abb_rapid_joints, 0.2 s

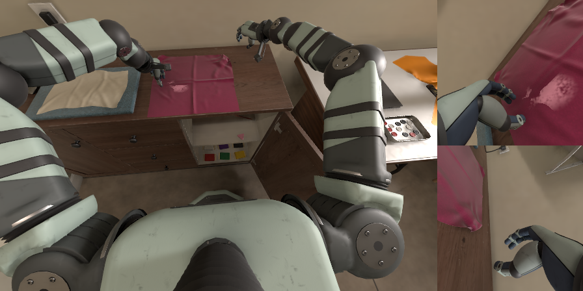R joints 111 19 33 49 -7 -16 -72, 780 -180 877, 55 -1 -83, 59 70 39, 36, tips 13 15 104, 20 63 105, 5 63 105, -8 34 55. L joints 122 26 52 83 50 0 -31, 635 184 831, 0 0 -100, -100 -1 0, 33, tips 13 -17 104, 20 -61 105, 5 -63 105, -8 -34 55. Torso joints 553. Camera 117 -5 1264, 42 -4 -91, -9 -100 0
T_ROB_R: MoveAbsJ [110.6,19.5,33.2,48.9,-7.5,-15.5,-71.7], vmax, fine, tool0;
T_ROB_R: g_MoveTo 35.6;
T_ROB_R: Set_thumb [12.6,14.9,104.4];
T_ROB_R: Set_index [19.8,63.0,105.3];
T_ROB_R: Set_middle [5.2,63.2,105.4];
T_ROB_R: Set_ring [-8.2,33.9,55.0];
T_ROB_L: MoveAbsJ [121.8,26.4,52.0,83.0,49.6,0.5,-31.3], vmax, fine, tool0;
T_ROB_L: g_MoveTo 32.6;
T_ROB_L: Set_thumb [12.5,-16.8,104.4];
T_ROB_L: Set_index [19.7,-61.2,104.9];
T_ROB_L: Set_middle [5.0,-62.8,105.3];
T_ROB_L: Set_ring [-8.5,-33.6,55.4];
Set_torso [553.3];

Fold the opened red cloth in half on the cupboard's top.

T_ROB_R: MoveAbsJ [110.6,19.4,32.6,49.2,-8.0,-15.1,-71.2], vmax, fine, tool0;
T_ROB_R: g_MoveTo 35.5;
T_ROB_R: Set_thumb [12.4,14.6,104.4];
T_ROB_R: Set_index [19.8,63.1,105.3];
T_ROB_R: Set_middle [5.2,63.3,105.4];
T_ROB_R: Set_ring [-7.7,33.9,55.2];
T_ROB_L: MoveAbsJ [121.5,26.4,52.1,82.9,49.4,0.6,-31.3], vmax, fine, tool0;
T_ROB_L: g_MoveTo 32.3;
T_ROB_L: Set_thumb [13.1,-16.7,104.4];
T_ROB_L: Set_index [19.8,-61.1,104.9];
T_ROB_L: Set_middle [5.0,-61.2,105.4];
T_ROB_L: Set_ring [-8.5,-33.6,55.5];
Set_torso [578.2];
